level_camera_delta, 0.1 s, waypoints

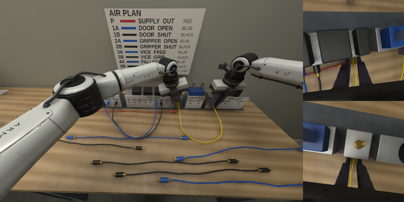R 355 396 422, 3 99 16, 100 -3 -2, 18. L 151 397 427, 35 92 16, 94 -35 -3, 19. Base. Head 0 41. Camera 454, 0 66 75, 100 0 0

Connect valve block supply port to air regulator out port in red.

R500500501501500500501 L500499501500499501500 B500500500 E497502
